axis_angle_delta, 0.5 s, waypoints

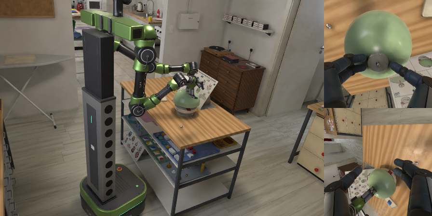R 499 -361 329, 62 -12 -78, -78 0 -62, 72, tips 0 -45 146, 12 44 147, -12 44 147. L 661 -123 218, 0 0 -100, 64 77 0, 47, tips 0 33 130, 12 -32 131, -12 -31 131. Base. Camera -919 -1412 1093, 63 62 -47, 73 -67 9

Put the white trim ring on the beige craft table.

right position: 0.0 0.0 0.0; thumb: 0.0 0.0 0.0; index: 0.0 0.0 0.0; middle: 0.0 0.0 0.0
left position: 0.1 0.0 -0.6; rotation: -0.13 -0.99 -0.01 0.6; gripper: 4.7; thumb: 0.0 -0.2 0.0; index: 0.0 0.2 0.0; middle: 0.0 0.2 0.0
base: 0.0 0.0 0.0
